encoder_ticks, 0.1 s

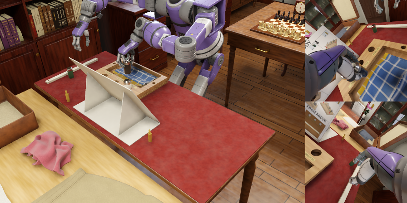R joints 123 87 -89 116 -103 58 -156, 490 -357 153, 0 0 -100, 99 15 0, 50, tips 15 14 124, 24 80 126, 6 79 125, -10 41 65. L joints 114 24 -85 126 50 -87 76, 434 -48 129, 0 0 -100, -91 40 1, 31, tips 15 -23 124, 24 -69 125, 5 -69 125, -10 -42 56. Torso joints 370. Base. Camera 1341 1095 935, -55 -59 -59, -70 71 -5
3445,3036,1034,3368,873,2708,277,50,15,14,124,24,80,126,6,79,125,-10,41,65,3341,2323,1085,3476,2622,1058,2914,31,15,-23,124,24,-69,125,5,-69,125,-10,-42,56,370,0,0,2048

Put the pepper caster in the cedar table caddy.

3446,3036,1035,3368,875,2710,277,50,15,14,124,24,80,126,6,79,125,-10,41,65,3349,2236,1081,3351,2628,1113,2851,16,16,-41,120,23,-61,123,6,-61,123,-10,-41,56,369,0,0,2048
